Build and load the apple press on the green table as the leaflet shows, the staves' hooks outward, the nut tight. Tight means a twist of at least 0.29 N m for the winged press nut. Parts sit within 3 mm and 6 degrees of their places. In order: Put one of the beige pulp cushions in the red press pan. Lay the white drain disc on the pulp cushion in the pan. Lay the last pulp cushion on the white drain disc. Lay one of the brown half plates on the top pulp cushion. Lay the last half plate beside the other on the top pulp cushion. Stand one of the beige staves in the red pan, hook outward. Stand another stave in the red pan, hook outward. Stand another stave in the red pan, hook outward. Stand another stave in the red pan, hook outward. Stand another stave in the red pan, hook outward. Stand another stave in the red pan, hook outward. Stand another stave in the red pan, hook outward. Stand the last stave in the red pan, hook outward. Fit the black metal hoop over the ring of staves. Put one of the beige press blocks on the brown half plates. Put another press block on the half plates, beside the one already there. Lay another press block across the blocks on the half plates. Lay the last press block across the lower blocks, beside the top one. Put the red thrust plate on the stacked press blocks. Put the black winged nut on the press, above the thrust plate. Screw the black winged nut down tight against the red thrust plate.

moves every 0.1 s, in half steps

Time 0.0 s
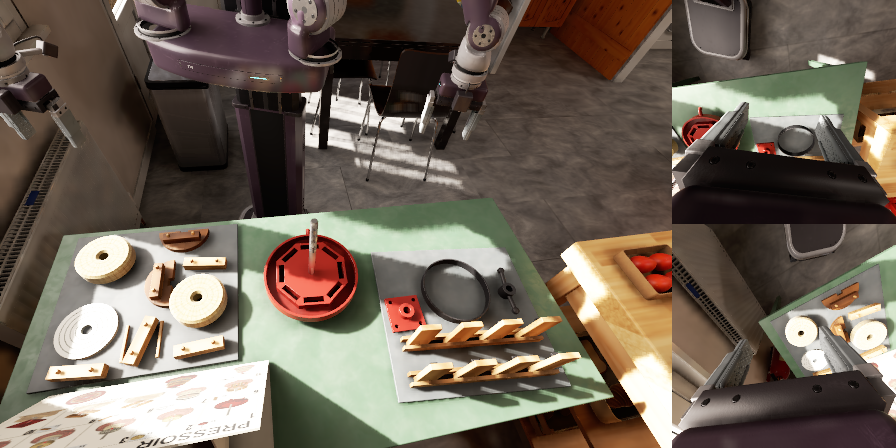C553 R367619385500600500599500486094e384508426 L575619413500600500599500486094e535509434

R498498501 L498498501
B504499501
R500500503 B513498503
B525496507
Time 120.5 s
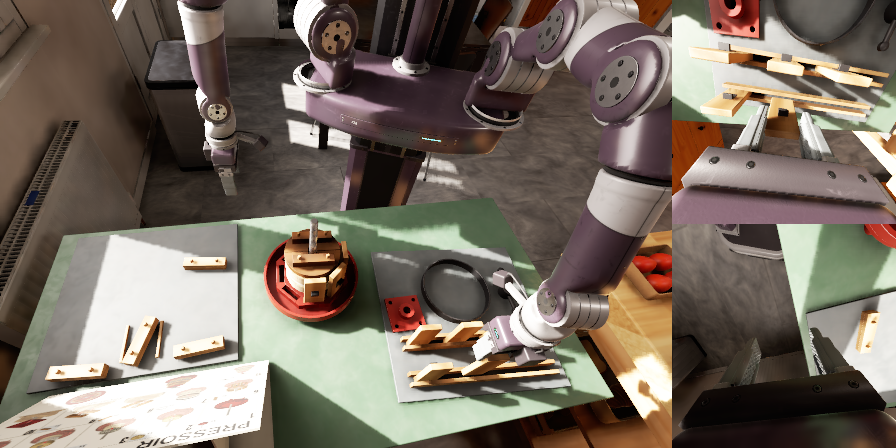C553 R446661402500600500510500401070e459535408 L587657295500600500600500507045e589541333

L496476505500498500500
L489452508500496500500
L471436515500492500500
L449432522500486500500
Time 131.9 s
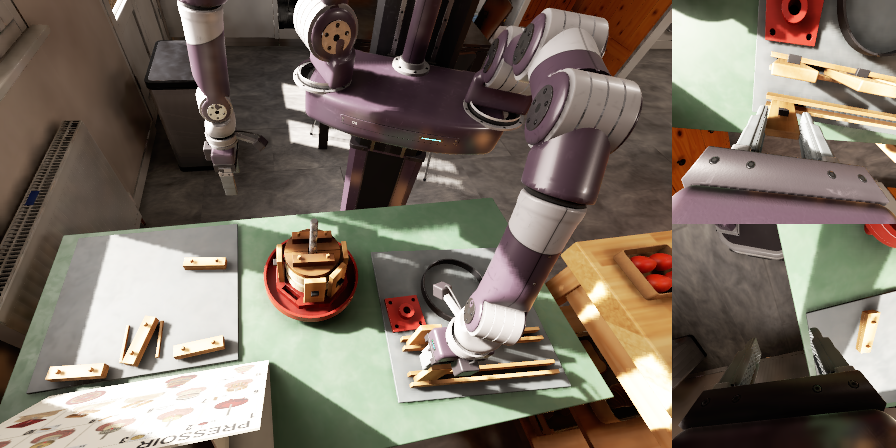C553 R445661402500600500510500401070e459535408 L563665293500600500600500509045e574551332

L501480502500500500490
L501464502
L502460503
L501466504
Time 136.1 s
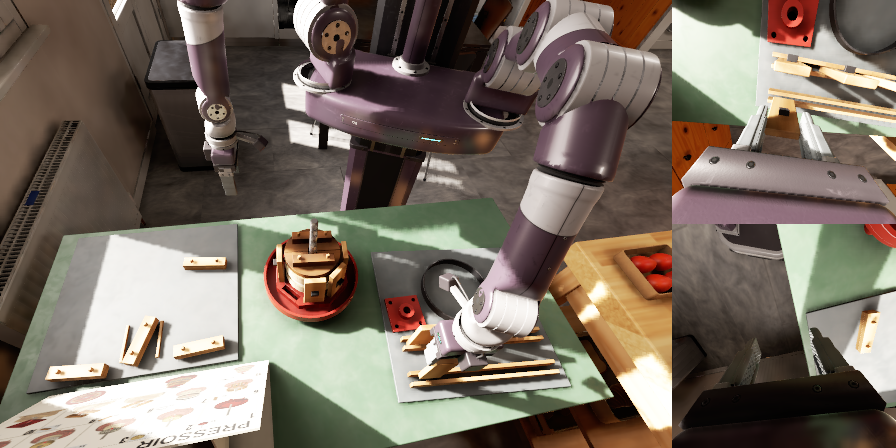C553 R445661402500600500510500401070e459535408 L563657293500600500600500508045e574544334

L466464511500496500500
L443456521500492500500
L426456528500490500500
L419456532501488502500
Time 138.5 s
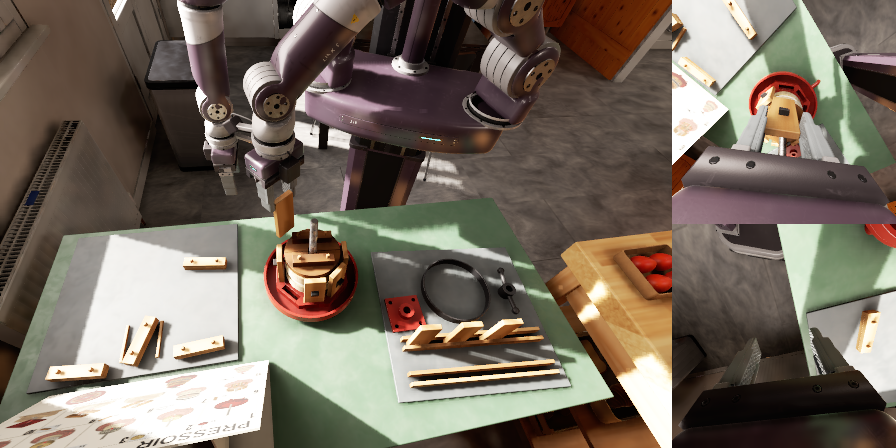C553 R445661402500600500510500401070e459535408 L482627359500600500566500575045e532528380

L509584506498494501500
L510576503
L507560502
L504542502
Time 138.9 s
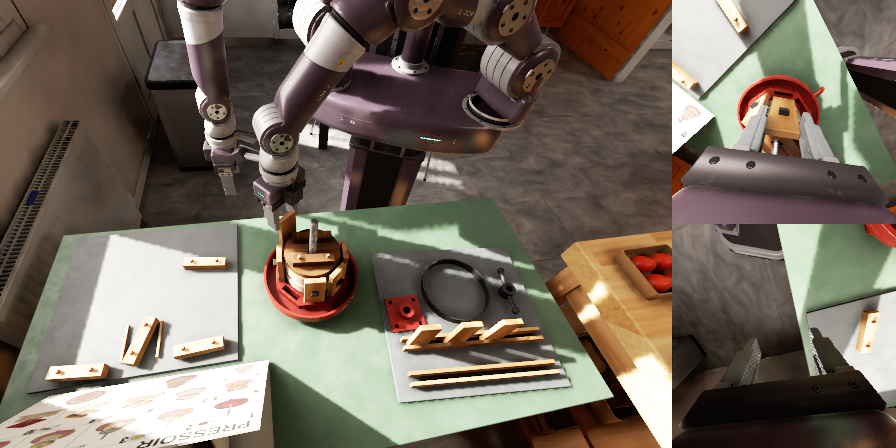C553 R445661402500600500510500401070e459535408 L483645360500600499563500578045e527538379

L504526499
L504512499
Le492500493
hold
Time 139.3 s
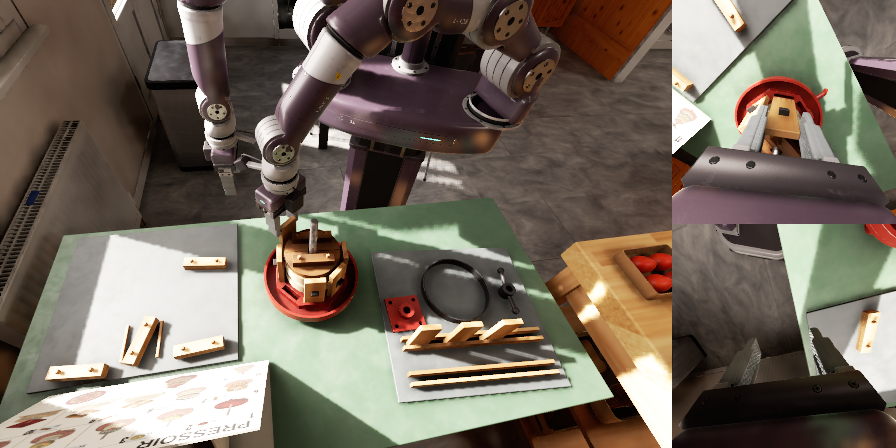C553 R445661402500600500510500401070e459535408 L483649360500600499563500578045e526540378

hold
L503506500
L503514500
L503514500
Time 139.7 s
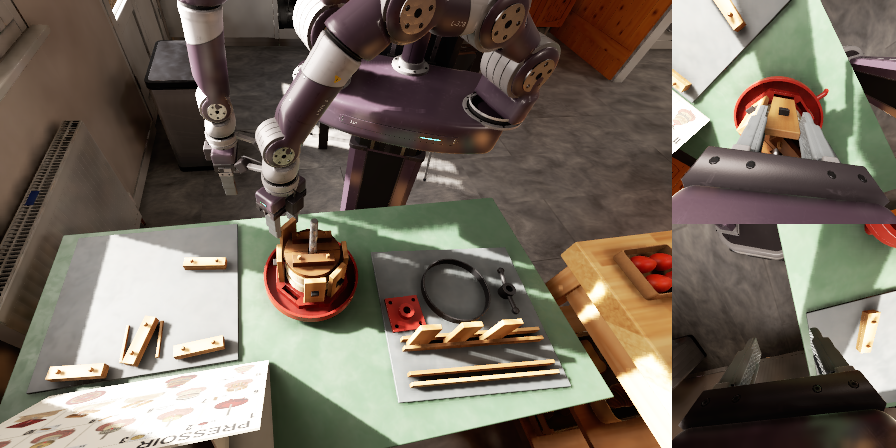C553 R445661402500600500510500401070e459535408 L483651360500600499563500578045e526541378

L503508500
L503504500
hold
L502498503
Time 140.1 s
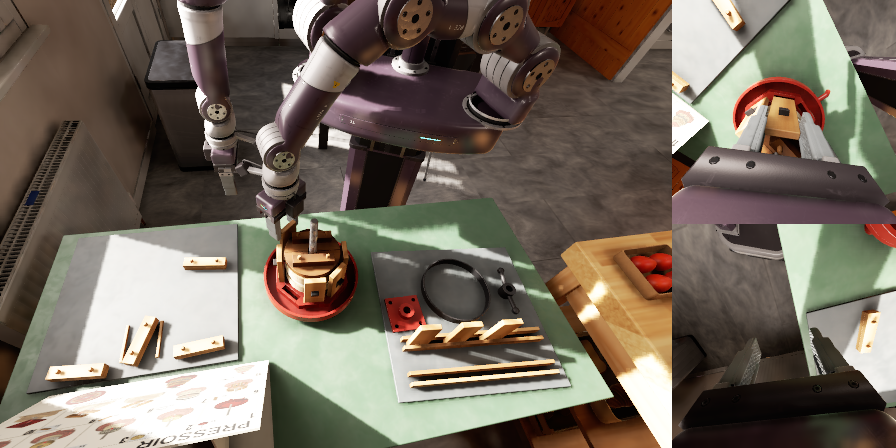C553 R445661402500600500510500401070e459535408 L483653360500600499563500578045e525543377

L502498503
hold
hold
L501502502
L501504502
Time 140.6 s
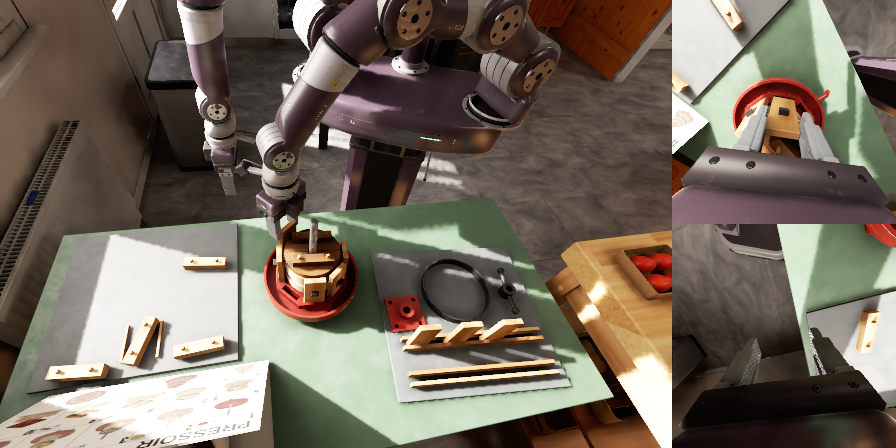C553 R445661402500600500510500401070e459535408 L483653360500600499563500578045e525543378

L502506503
L504508502
L504508502
L501508502
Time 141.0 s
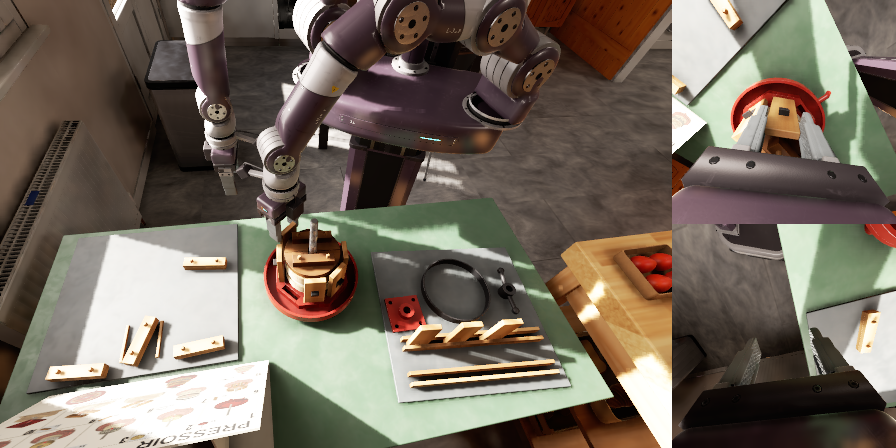C553 R445661402500600500510500401070e459535408 L483655360500600499563500578045e525544377

L502504503501500502500
L502500503
hold
hold
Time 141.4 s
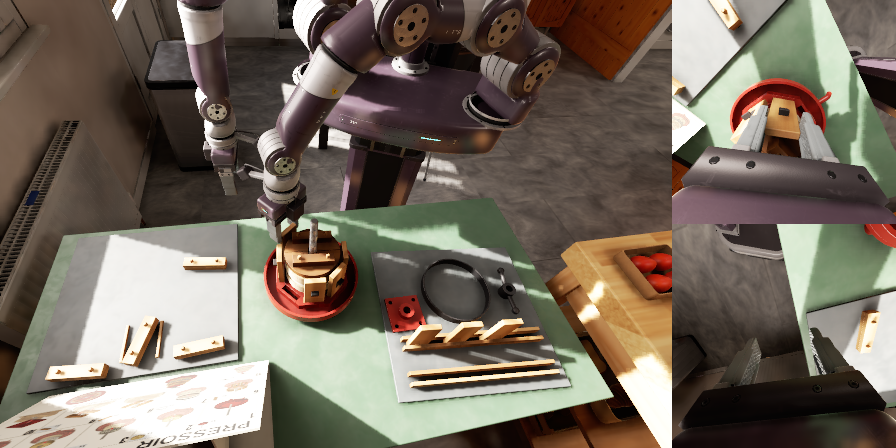C553 R445661402500600500510500401070e459535408 L483656360500600499563501578045e525545377

L501506502
L501514502
L501514502
L501510502500500500514
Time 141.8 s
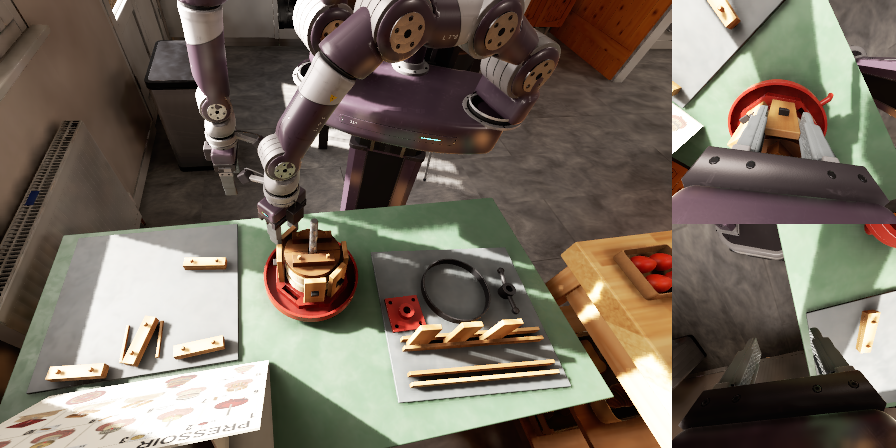C553 R445661402500600500510500401070e459535408 L483659360500600499563500578045e524547377

L501504502500500500505
hold
hold
hold
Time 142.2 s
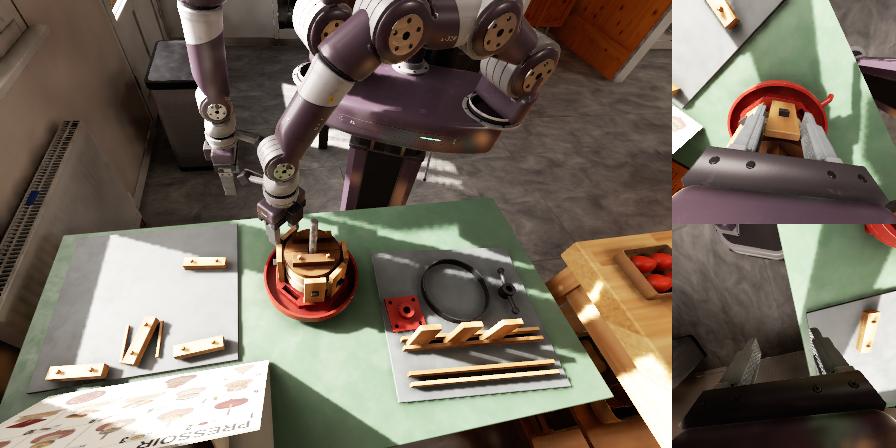C553 R445661402500600500510500401070e459535408 L483659360500600499563500578050e524548377

hold
L501476502
L501452502
L509442496500504500500
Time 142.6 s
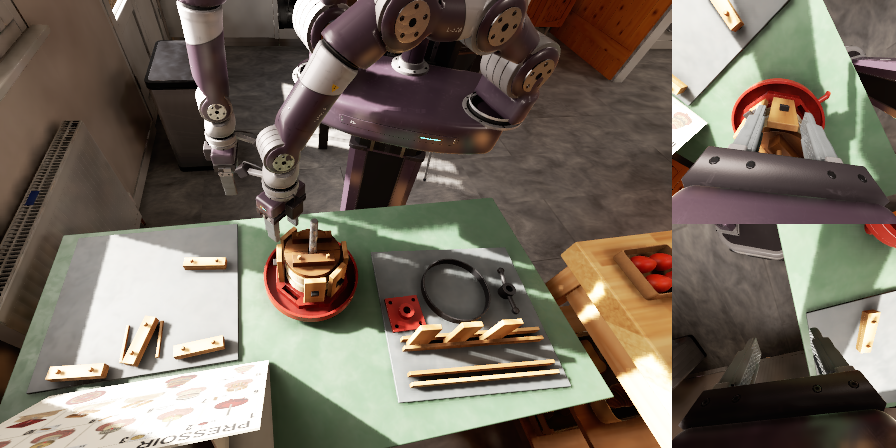C553 R445661402500600500510500401070e459535408 L483653360500600499563500578050e525544378

L520440487500508500512
L538446471502514499500
L559460455502522499500
L573472444500526500500
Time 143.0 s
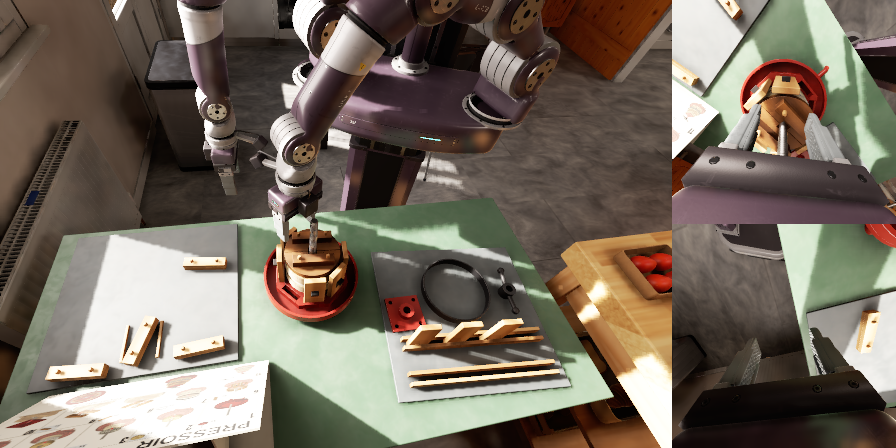C553 R445661402500600500510500401070e459535408 L492642353500600500573500568062e532533374

L581482441500526500500
L584494439500526500500
L587504439500526497500
L591506441500526497500
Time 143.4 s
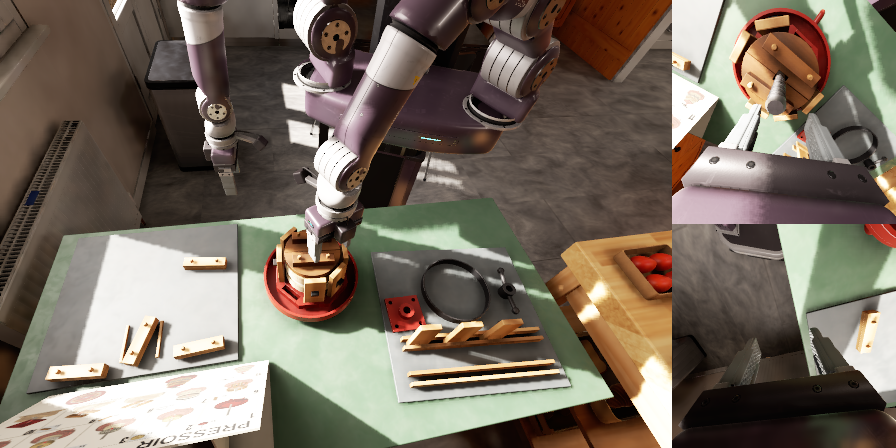C553 R445661402500600500510500401070e459535408 L511642339500600501585500552062e542528365

L593508447499526498500
L593512447499524498500
L590518447499524498500
L589520445499524498500
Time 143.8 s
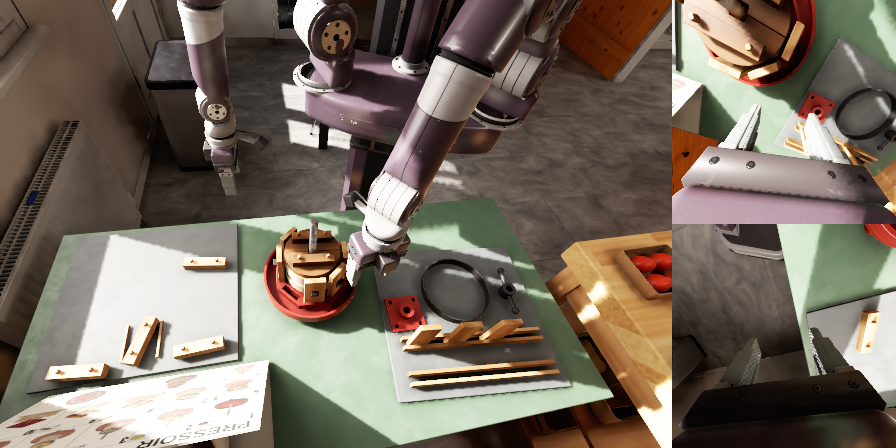C553 R445661402500600500510500401070e459535408 L528644328500600501593500538062e552528356

L589520445499524498500
L590522449500524500500
L592524455500522500500
L589524465499520498500
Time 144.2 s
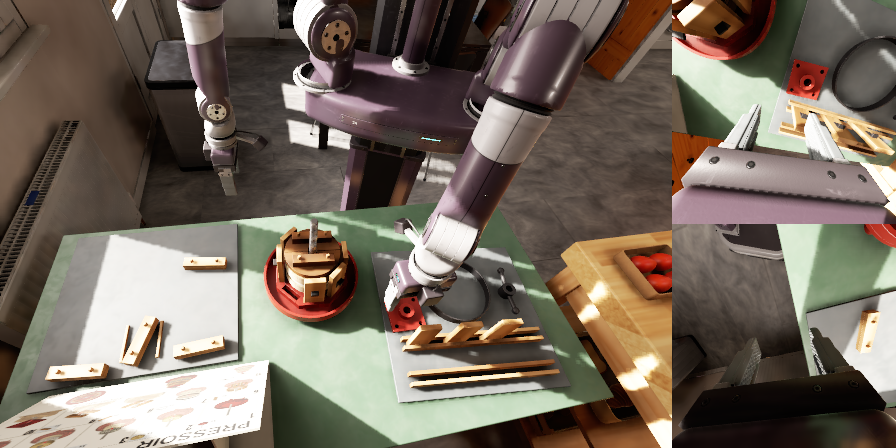C553 R445661402500600500510500401070e459535408 L549650316499600501598500518062e563531347

L581526474499518498500
L562524483497514500500
L549520488499510498500
L528520494
